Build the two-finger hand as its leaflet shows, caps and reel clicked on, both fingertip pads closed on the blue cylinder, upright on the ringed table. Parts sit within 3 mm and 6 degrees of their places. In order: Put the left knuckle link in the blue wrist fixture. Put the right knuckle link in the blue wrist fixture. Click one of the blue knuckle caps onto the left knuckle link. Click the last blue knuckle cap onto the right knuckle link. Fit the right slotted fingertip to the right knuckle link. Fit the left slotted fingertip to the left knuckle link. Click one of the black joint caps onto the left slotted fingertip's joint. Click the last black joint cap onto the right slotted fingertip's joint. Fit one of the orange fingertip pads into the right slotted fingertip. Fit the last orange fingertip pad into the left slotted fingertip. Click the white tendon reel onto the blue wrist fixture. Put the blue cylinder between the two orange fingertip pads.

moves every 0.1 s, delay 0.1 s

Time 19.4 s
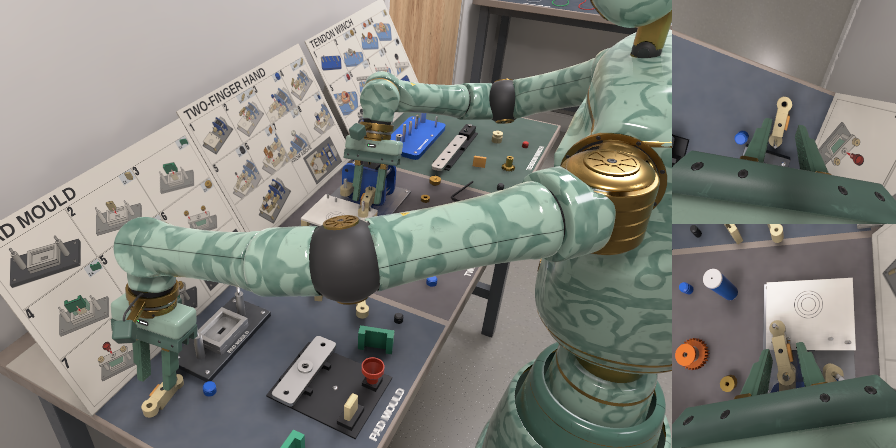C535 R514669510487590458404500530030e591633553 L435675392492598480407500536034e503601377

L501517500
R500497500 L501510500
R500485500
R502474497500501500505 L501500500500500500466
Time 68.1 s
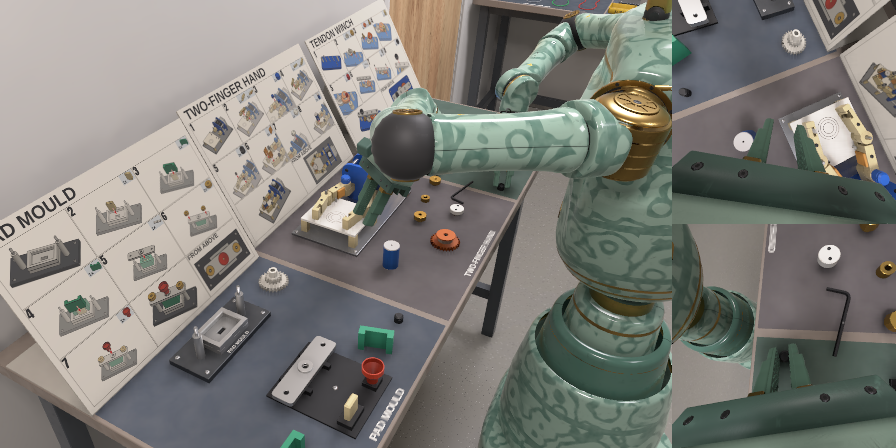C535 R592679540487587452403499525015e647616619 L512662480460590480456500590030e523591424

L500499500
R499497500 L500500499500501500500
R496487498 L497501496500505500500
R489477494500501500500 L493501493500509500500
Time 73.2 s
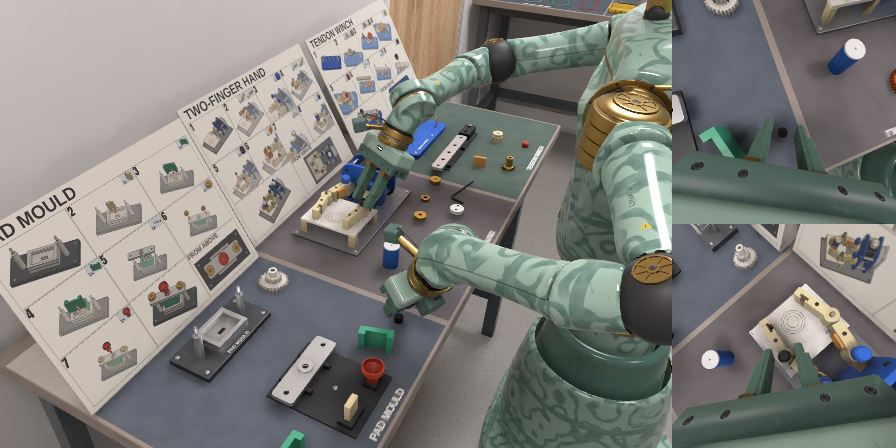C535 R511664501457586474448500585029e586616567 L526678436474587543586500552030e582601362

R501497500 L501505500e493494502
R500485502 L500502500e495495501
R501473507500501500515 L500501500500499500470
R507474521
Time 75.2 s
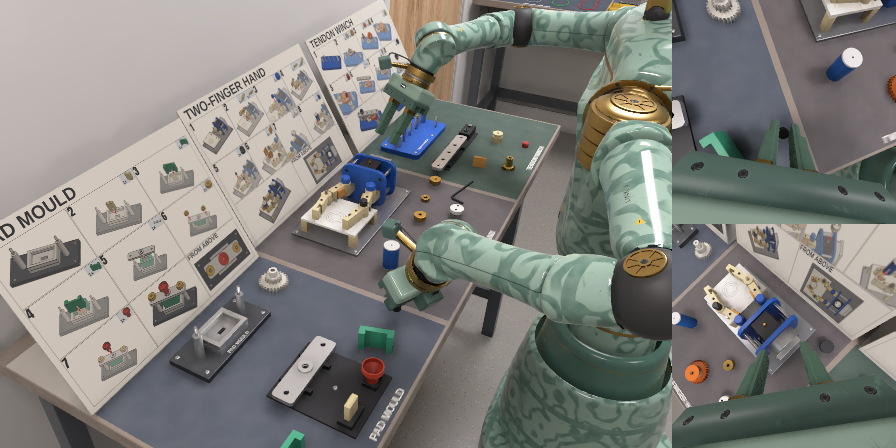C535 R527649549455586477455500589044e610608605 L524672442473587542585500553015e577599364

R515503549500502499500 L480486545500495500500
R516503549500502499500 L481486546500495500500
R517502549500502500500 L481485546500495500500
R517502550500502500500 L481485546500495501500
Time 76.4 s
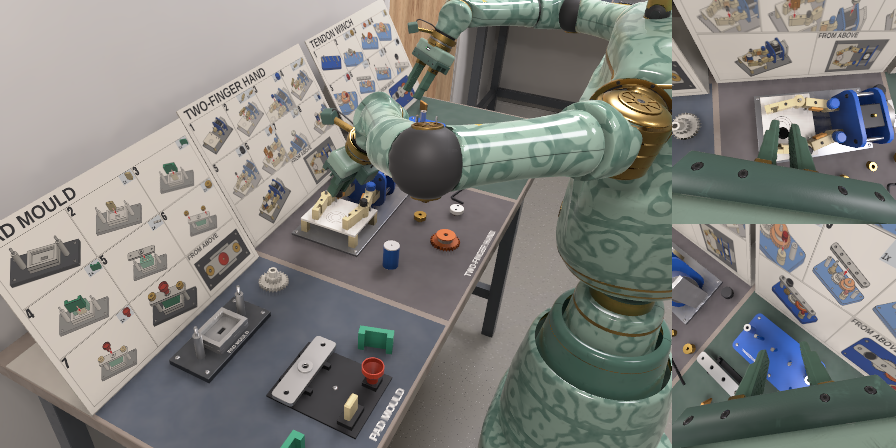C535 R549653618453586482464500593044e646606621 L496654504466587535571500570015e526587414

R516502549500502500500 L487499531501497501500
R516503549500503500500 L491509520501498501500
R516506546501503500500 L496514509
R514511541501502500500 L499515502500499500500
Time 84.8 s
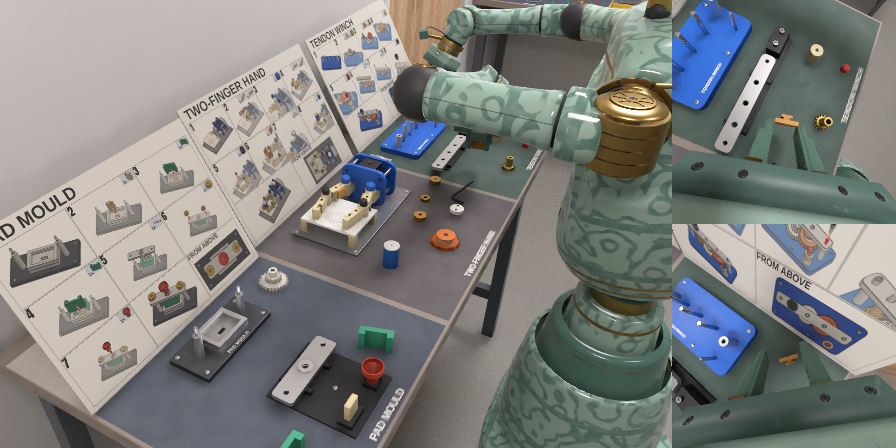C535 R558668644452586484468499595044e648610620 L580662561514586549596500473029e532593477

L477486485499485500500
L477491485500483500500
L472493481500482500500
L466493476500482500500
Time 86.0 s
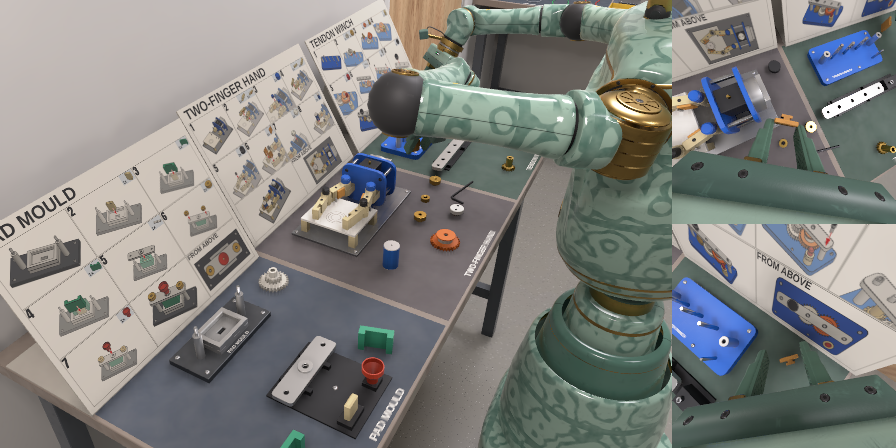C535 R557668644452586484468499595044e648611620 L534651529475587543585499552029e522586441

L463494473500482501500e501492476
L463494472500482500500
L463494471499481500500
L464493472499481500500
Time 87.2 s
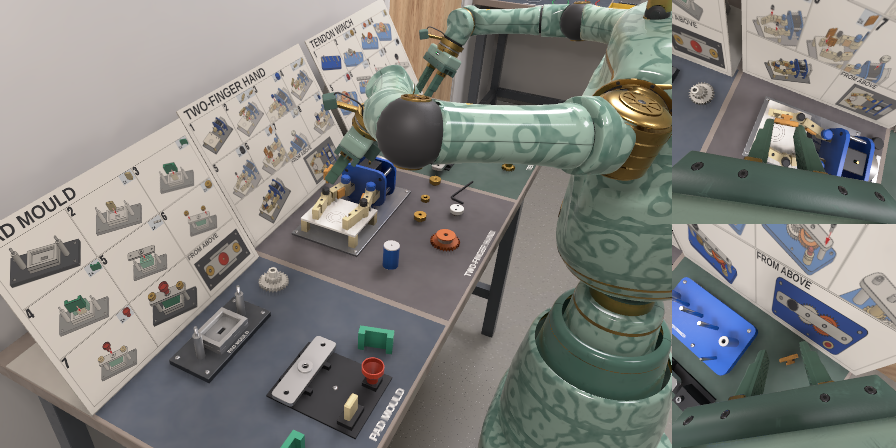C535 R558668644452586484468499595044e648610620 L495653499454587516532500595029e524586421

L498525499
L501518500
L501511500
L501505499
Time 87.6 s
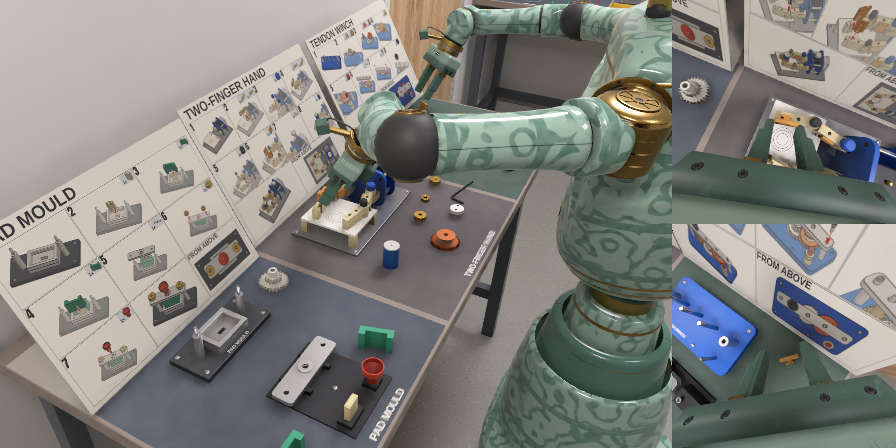C535 R557668644452586484468499595044e648610620 L494663498453587516532500595029e523591422

hold
L500500500
hold
hold
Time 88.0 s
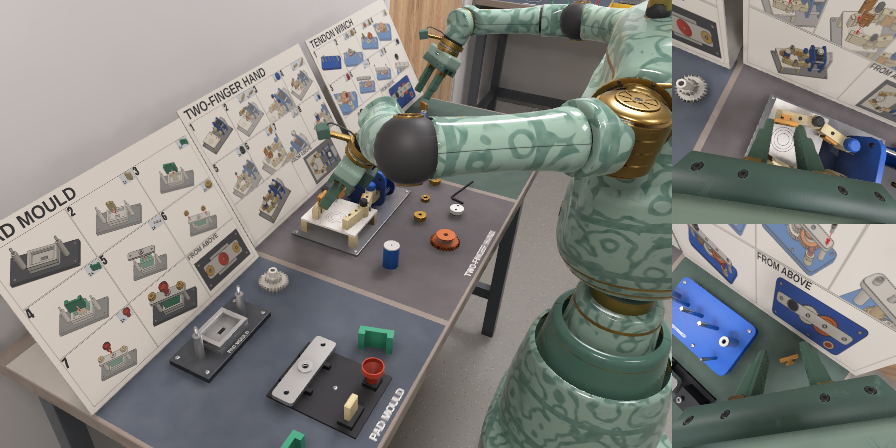C535 R558668644452586484468499595044e648610620 L494663498453587516532500595029e523591422

hold
L501500500
L500501502500501500500
L499503502
L500504501
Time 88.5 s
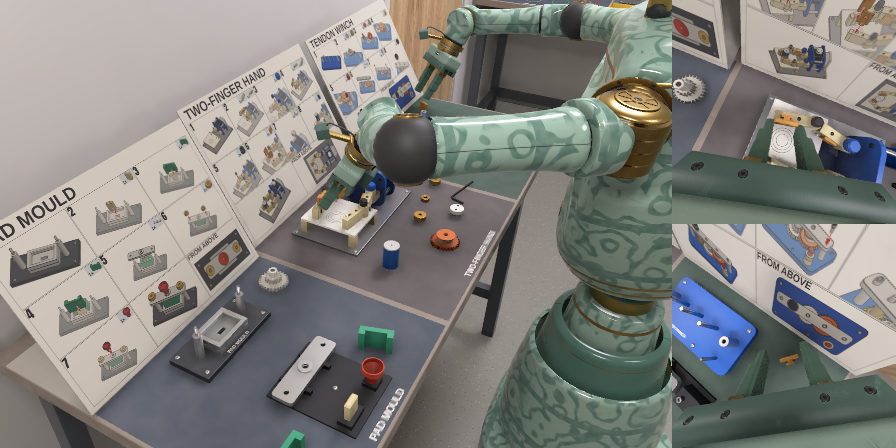C535 R558668644452586484468499595044e648610620 L494664499454587516533500595029e523592423

L501504500
L501505500
L501506499
L500502500
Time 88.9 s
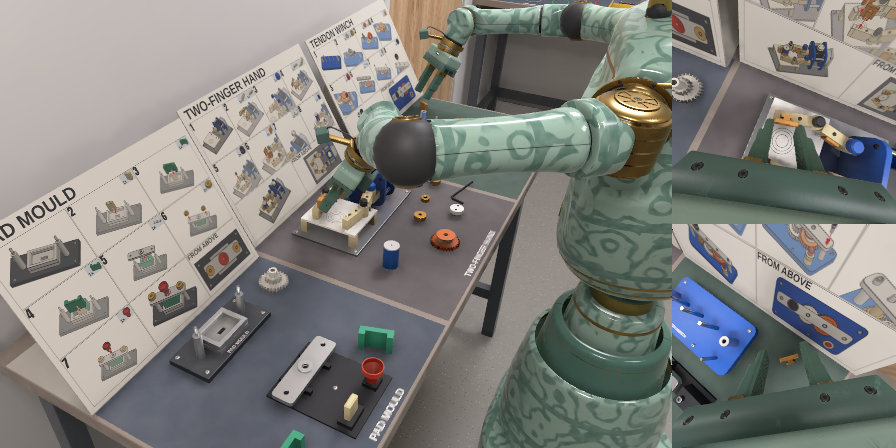C535 R557668644452586484468499595044e648610620 L494666499454587516532500595029e523593423

L500500500
L500502500
L500504500
L501505500
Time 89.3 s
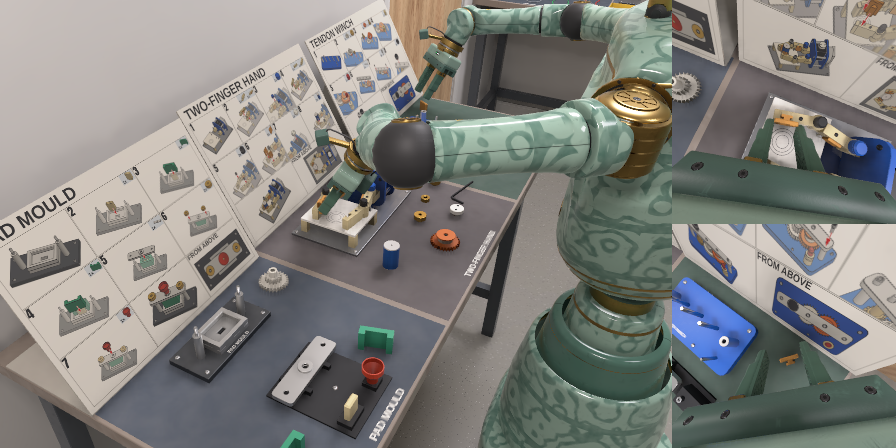C535 R558668644452586484468499595044e648610620 L494668499454587516533500595029e523594423

L501505500
L501505500
L500504500
L500503500
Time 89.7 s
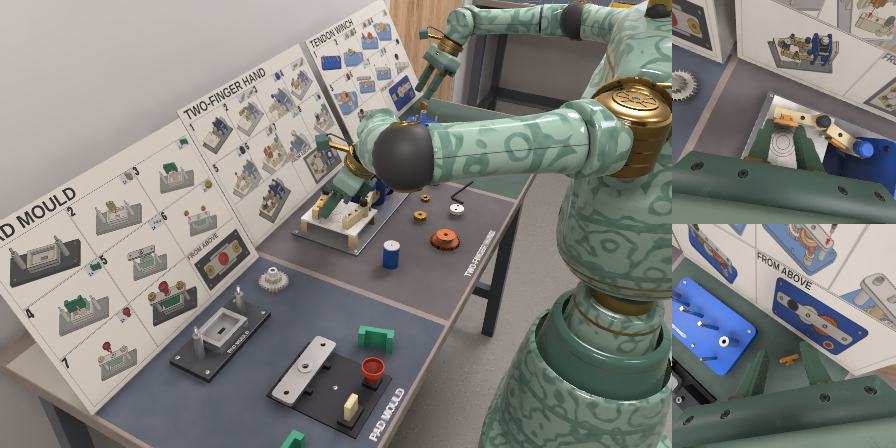C535 R558668644452586484468499595044e648610620 L494670499454587516533500595029e523595424

hold
L501501500
hold
hold
R499507500500496500500
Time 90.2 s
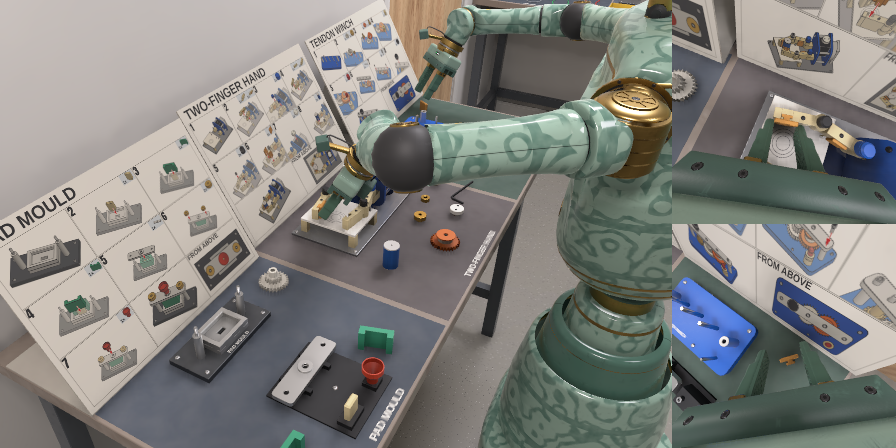C535 R558668644452586484468499595044e648610620 L494670499453587516532500595029e523595424

R498514500500492500500 L501500500500500500515
R498518500499494500500 L501500500500500500508
R500519500
R500514500
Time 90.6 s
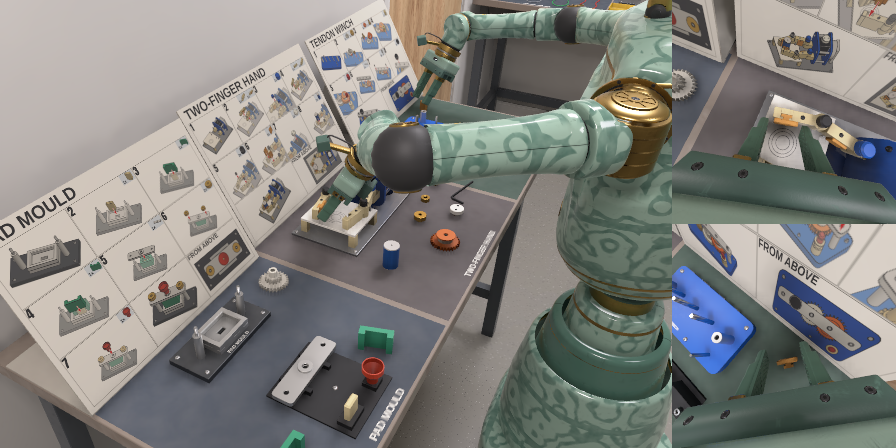C535 R557675644454586480461500592044e643614618 L494670499453587516532500595037e523595424

R501508500 L500497499
R501504499 L500485499
R500501499501499500460 L499473497500501500507
R500499500501499500460 L497470485500506499500
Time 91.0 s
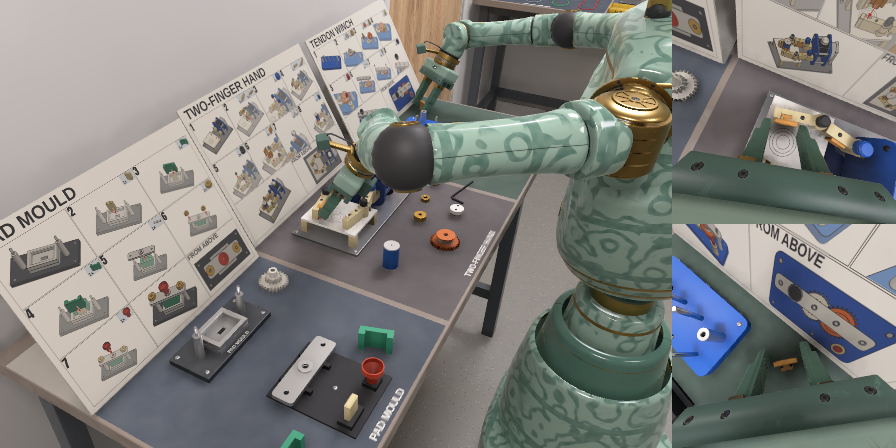C535 R557678644454586480461500592044e643615618 L494666499453587516533500595041e523592422

R500499500500500500460 L494472471500511499500
L492475462500515499500
L491478458499517499500
L491480460499516499500
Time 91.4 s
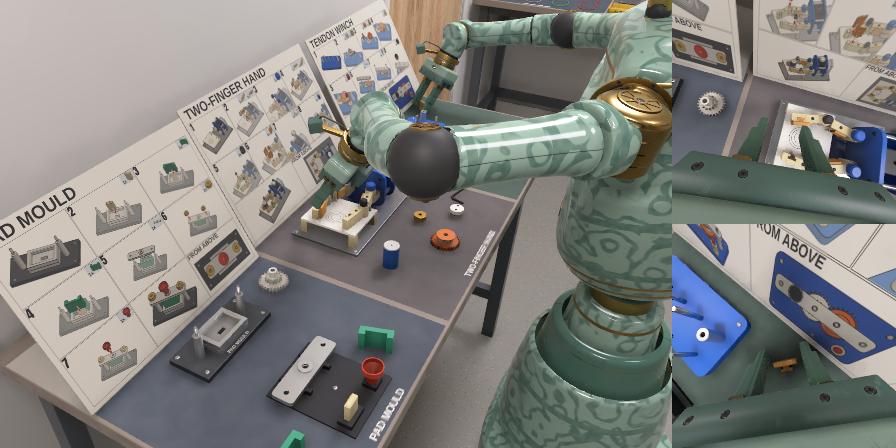C535 R557678644454586480460500592030e642615618 L491653483459587525552500585044e531588402

R501500500500500500470 L493482464499514499500
L494486470499512499500
L495489476499509499500
L496492484500506500500
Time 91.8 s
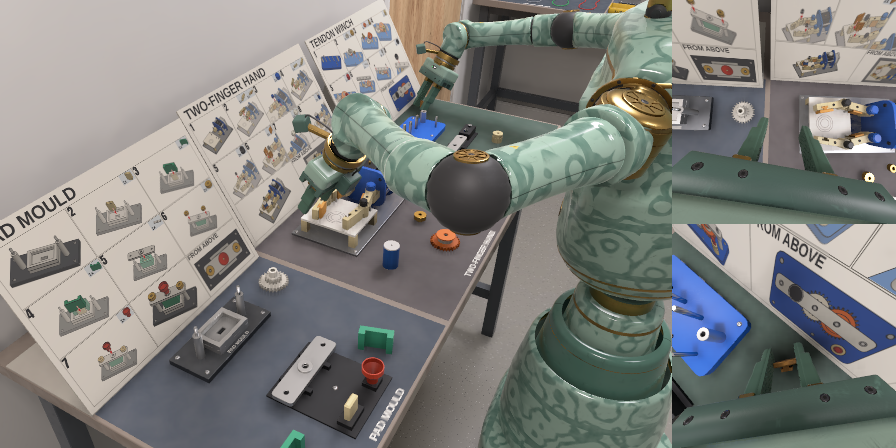C535 R557678644454586480460500592029e643615618 L488647471465588532566499575044e539589389

L498495490500504500500
hold
L500499499
hold
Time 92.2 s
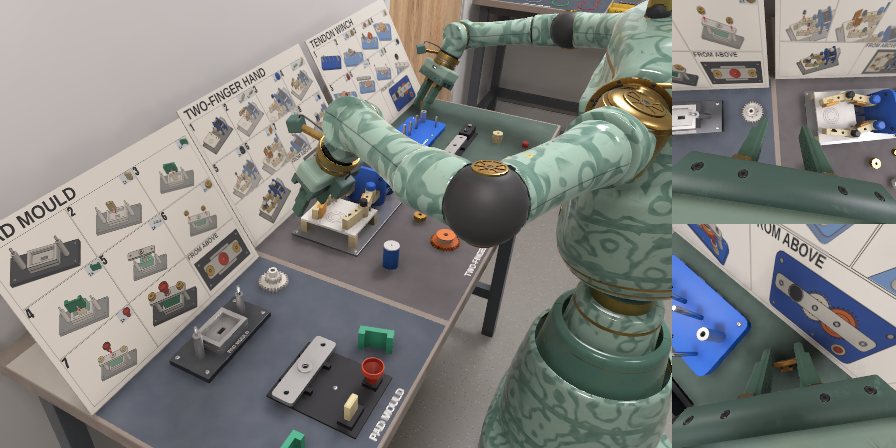C535 R557678645454586480460500592029e643615618 L488645467466588533570499572044e541589387

hold
R500488500
R500475500
R501466499
R500461500
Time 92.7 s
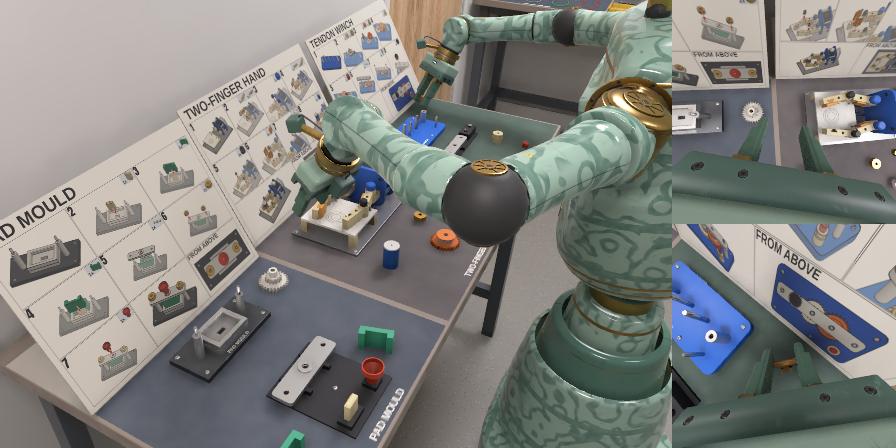C535 R557671645454586480460499592029e645611619 L487645467466588533570499572044e541589387

R500464500
R500468500
R500473499
R500479499
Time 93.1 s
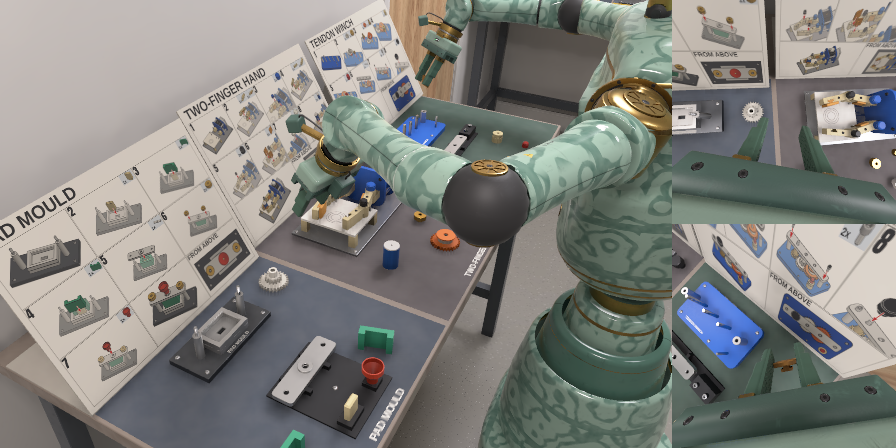C535 R557654644454586480460500592029e646605621 L488645467466588533569499572044e541589387

R501486500
R500491501
R500496500
hold
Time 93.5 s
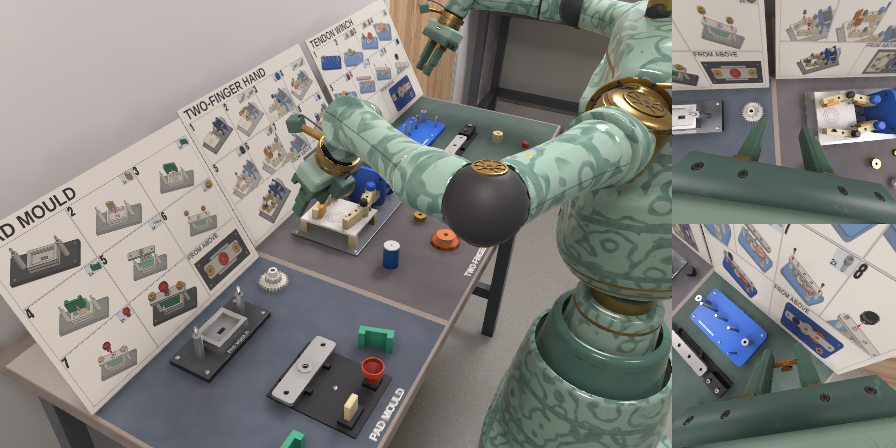C535 R557650644454586480460500592029e646603621 L488645467466588533570499572044e541589387

hold
hold
B500504500
B500514500
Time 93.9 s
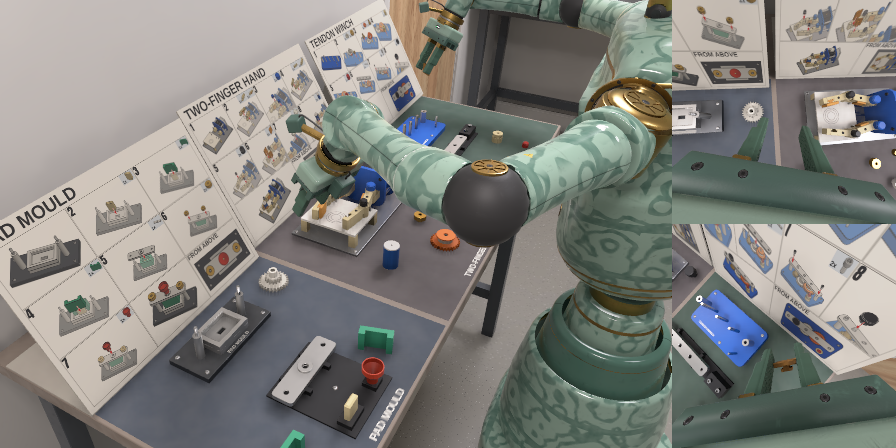C535 R557650644454586480460500592029e646603620 L487645467466588533569500572044e541589387

B500527500
B500539500
B500545499
B500547499
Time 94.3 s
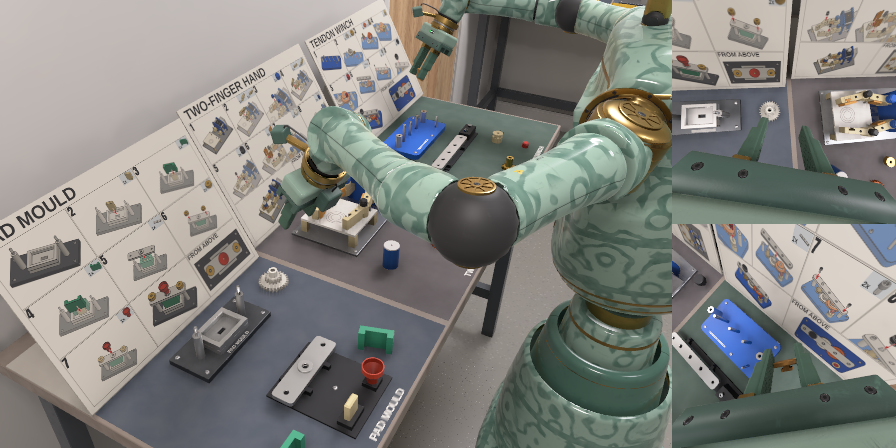C535 R549650630454586480460500592029e639603607 L480645453466588533570500572044e533589373

B500543499
L501499500 B500534499
B500521500
hold
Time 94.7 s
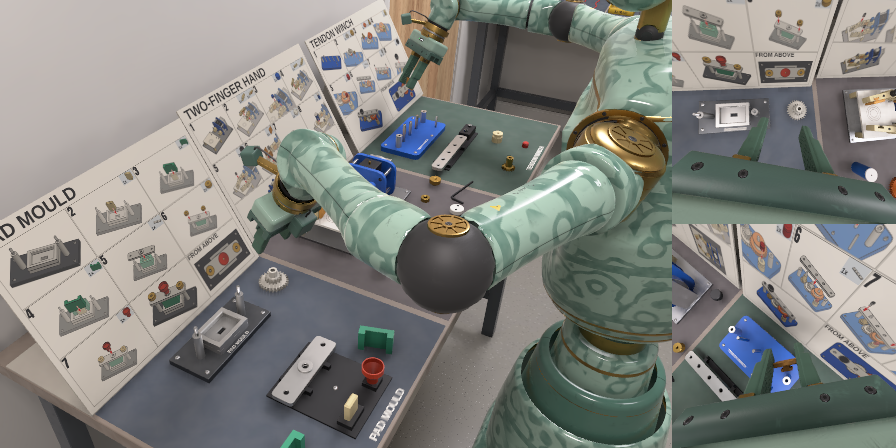C535 R542650617454587481460500592029e632603594 L472646440467588534570499572044e526589360

hold
hold
hold
hold
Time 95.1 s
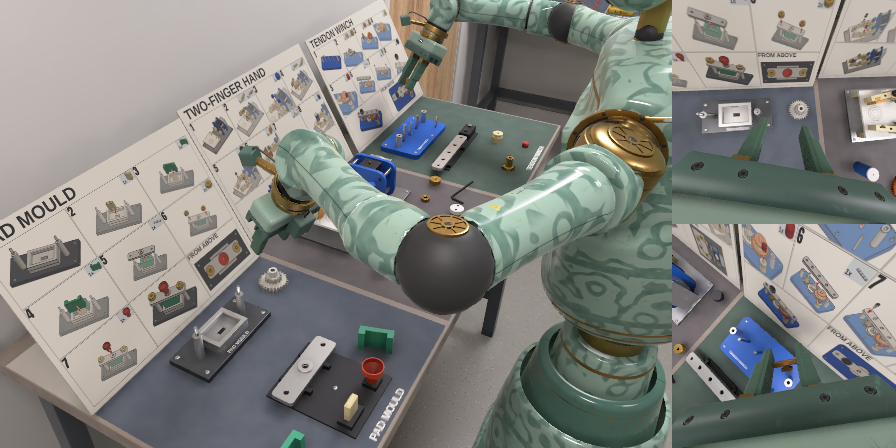C535 R542650617454586480460500592029e632603594 L472645440466588533570499572044e526589360

hold
hold
R496499486500503500500
R490499470500507500500
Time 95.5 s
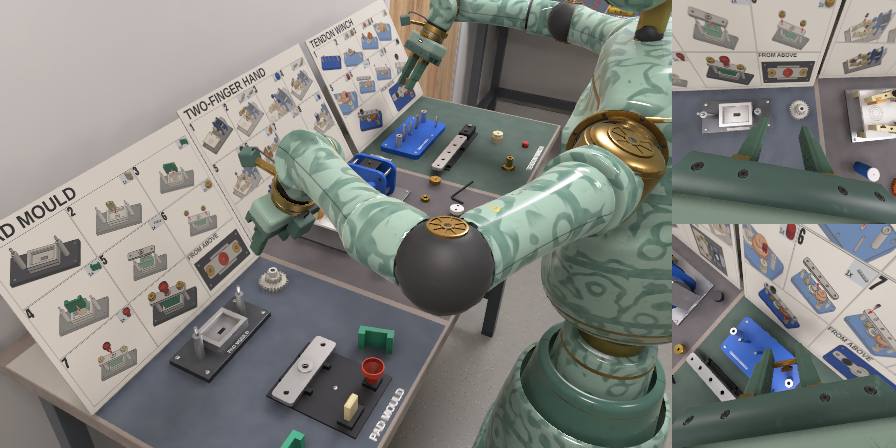C535 R541650615453586481462500593029e632603594 L472645441466588533570500572044e526589360

R486500459500510500500
R484500454500512500500
R483500450500513500500
R483500450500512500500
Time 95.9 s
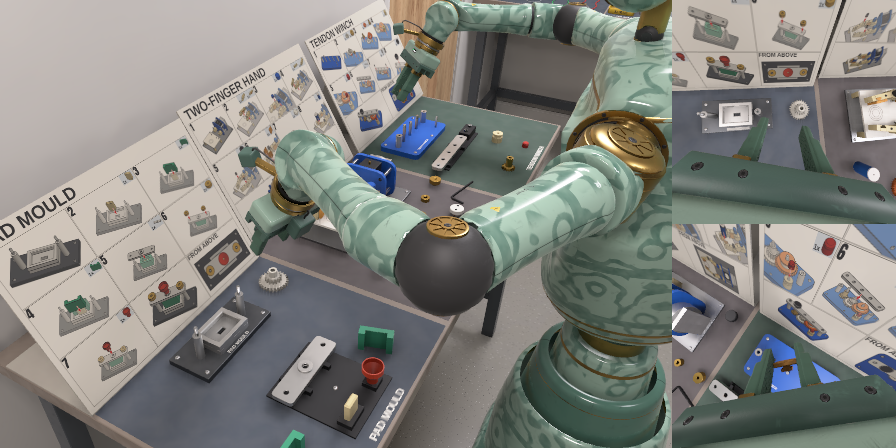C535 R533651593451587491481500598029e634604594 L472645441466588533570499572044e526589360

R483500449500512500500
R483499449499513500500
R483499450499513500500
R483500450500513500500
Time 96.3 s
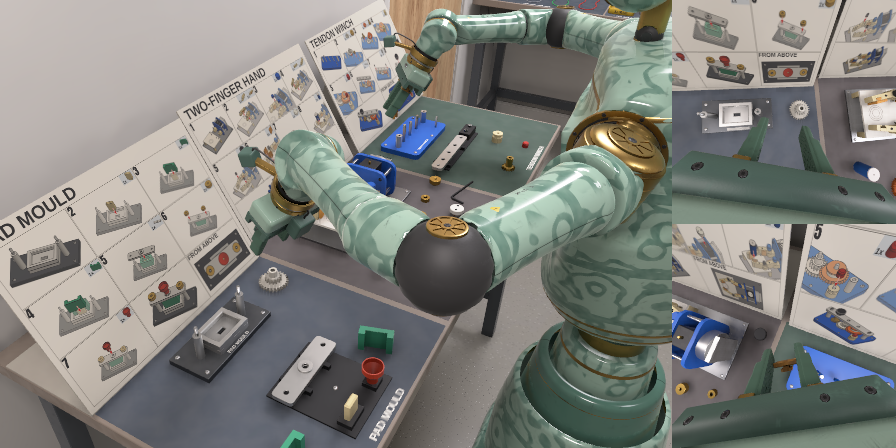C535 R527651573450587499498500600029e625606592 L473645441466588533570500572044e526589360

R484500450500512501500
R483499449500513501500
R484500450500513500500
R484500450500512500500
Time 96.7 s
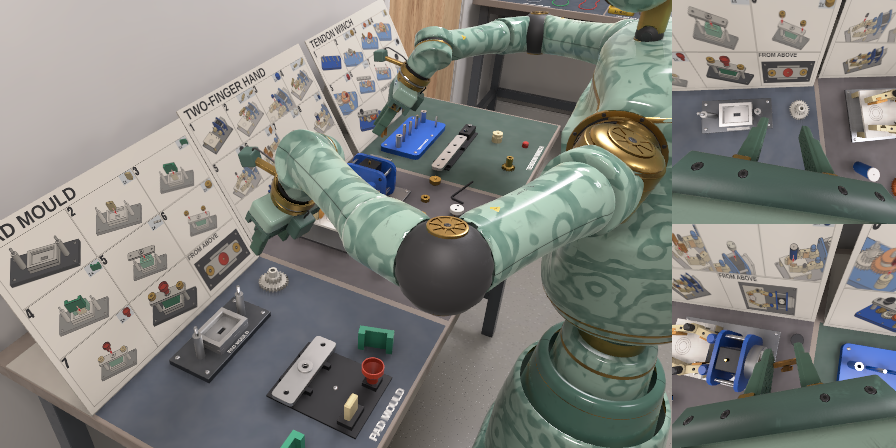C535 R519651549451586509519500598029e608607586 L472645440466588533570500572044e526589360

R484500450500512500500e454491473
R483499450500513500500e453480469
R484499450500513500500e455474464
R485500450500512500500e457472458
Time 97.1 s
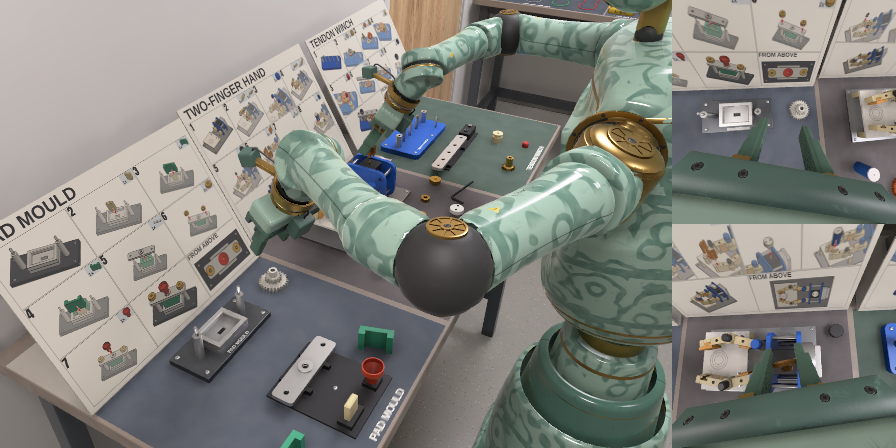C535 R511651526454586519538500592029e588600572 L472645440466588533570500572044e526589360

R485500450500512500500e460473452
R484499451500512500500e465479448
R485499452500512500500e470484444
R486501454499511500500e477493447
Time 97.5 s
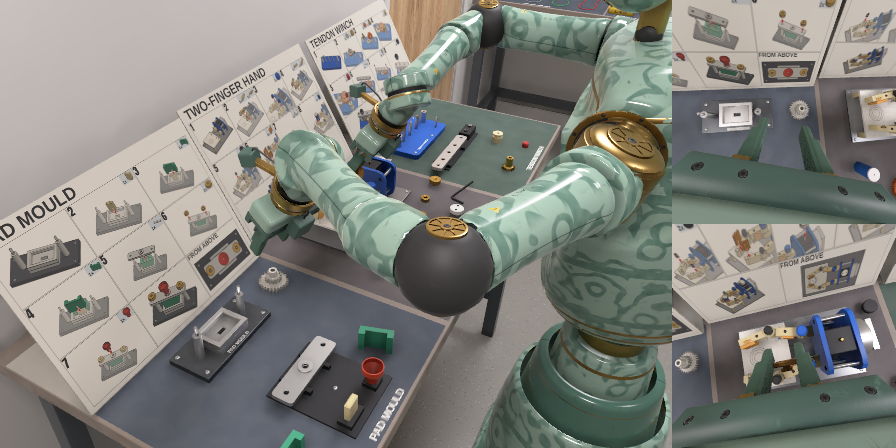C535 R505652507458587527553500585029e572591549 L472645440466588533570500572044e526589360

R490507466499508501500
R495515480500505501500
R498518491
R500516497
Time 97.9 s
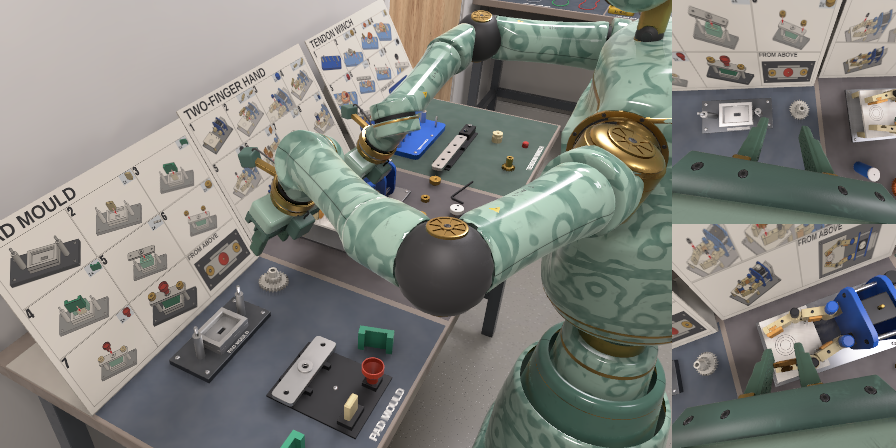C535 R502657497460586530560500580029e567594536 L472645440466588533570500572044e526589360

R501511500
R501506500
hold
hold
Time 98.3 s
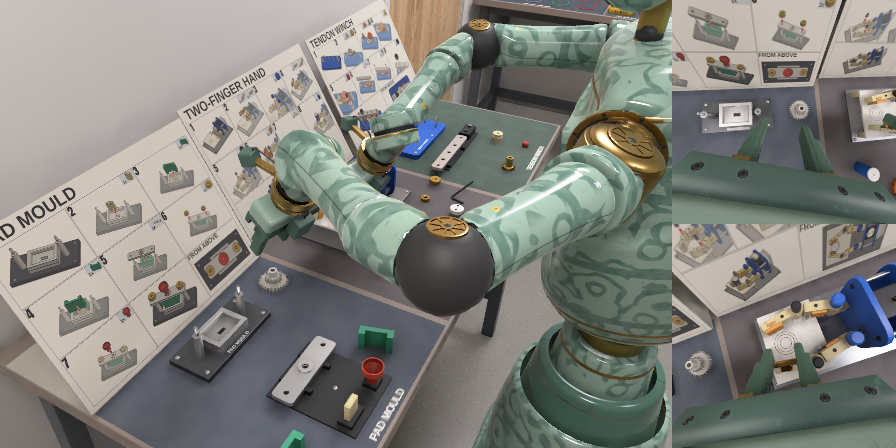C535 R502661497459586530560500580029e567596535 L472645440466588533570499572044e526589360

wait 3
R499500500
R498502498
R498503498
R499504499499500500500
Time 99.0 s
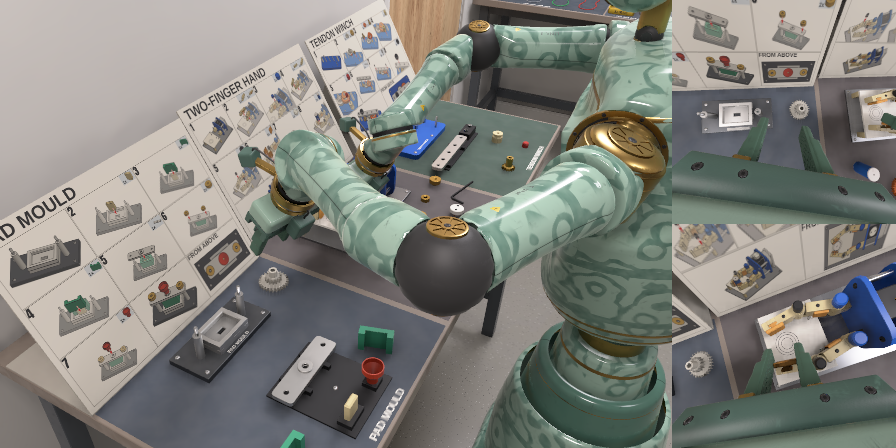C535 R501661496460586530560500580029e567597534 L472645440466588533570499572044e526589360

R500504499
R500504500
R500504500
R501504500
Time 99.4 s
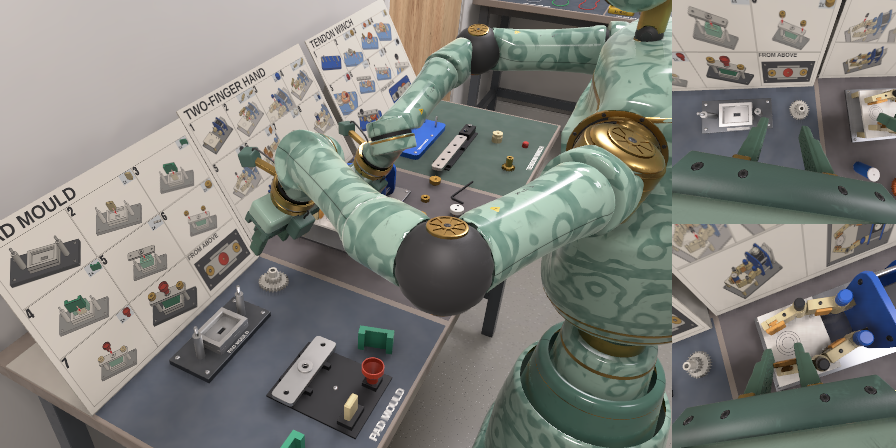C535 R500664496460587529560501580029e567599534 L472645440466588533570499572044e526589360

R501504500
R500504500
R500504500
R501504500
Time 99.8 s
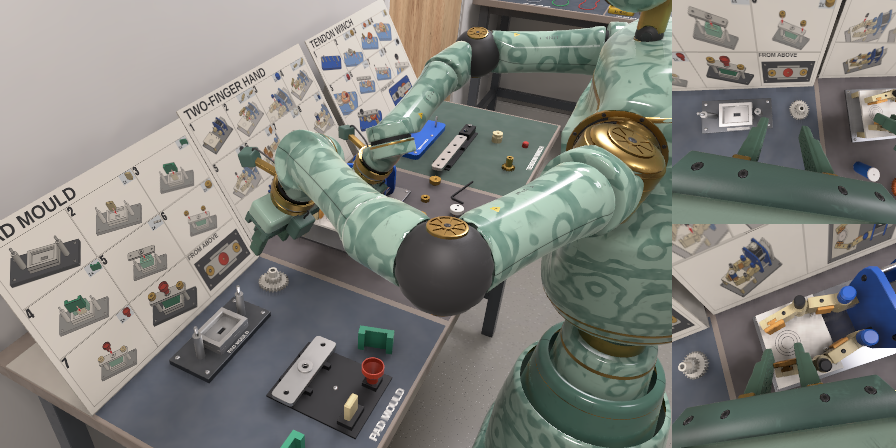C535 R500666496460587529560501580029e567600534 L472645440466588533570499572044e526589360

R501505500
R501505500
R500504499
R500502500
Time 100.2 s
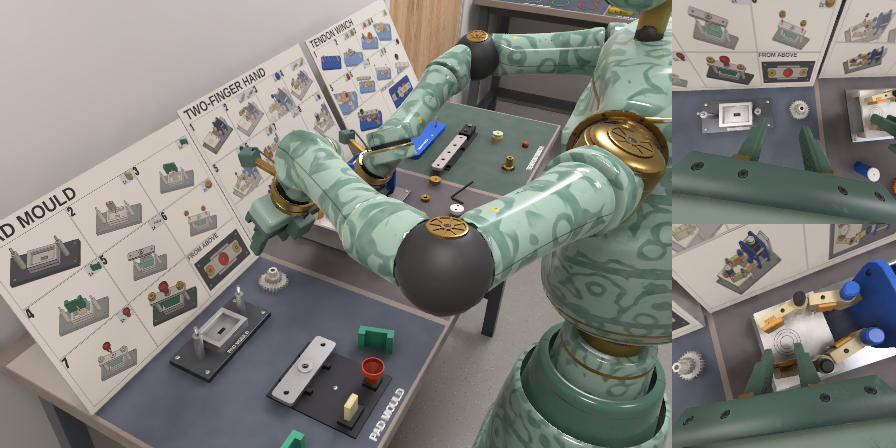C535 R500668496460587529560501580029e567601534 L472645440466588533570499572044e526589360

R501501500
R501501500
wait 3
R501500500500500499515
R501500500500500499508
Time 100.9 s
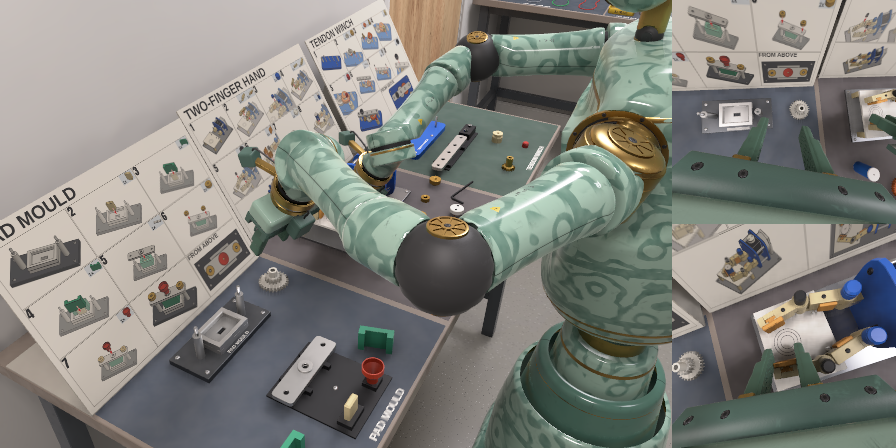C535 R501668496460587529560501580041e567601534 L472645440466588533570499572044e526589360

hold
hold
L503500501
L512501509500503500500
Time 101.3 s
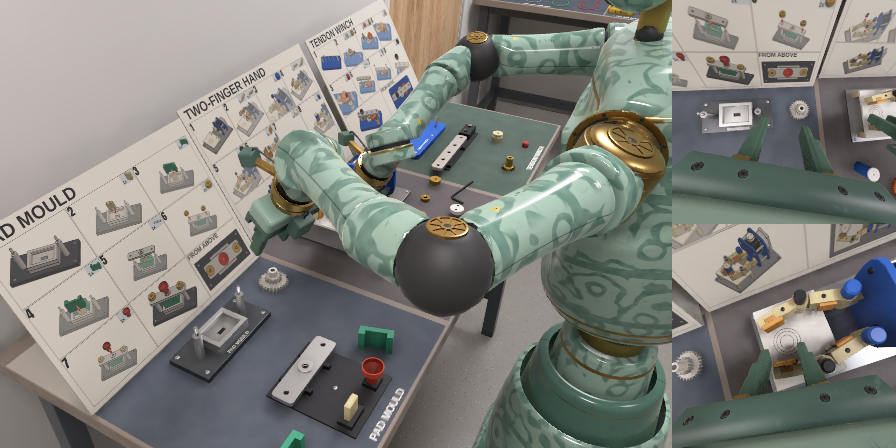C535 R501668496460587529560501580037e567601534 L473646441467588533570499571044e526589360

R500497500 L523503519500506500500
R500485501 L533505528500508500500
R502473502500500501508 L540507533500509500500
R507468508500498500500 L543507535501510500500
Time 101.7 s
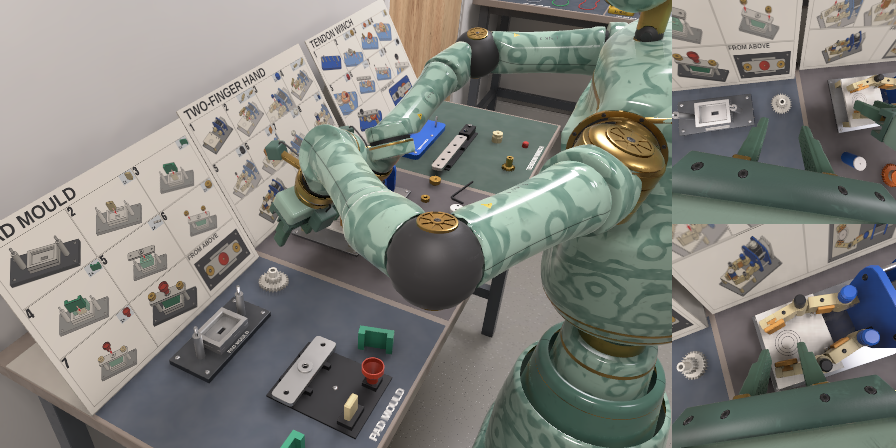C535 R501662497460587529560501580039e567597535 L486648452470588537577500564044e523589364

R514471515500494500500 L543507535501511500500e486497521
R522481524500489500500 L542507535501510500500e485496523
R528489531500484499500 L543507536501510500500e483498530
R532494535500483499500 L543506535500511500500
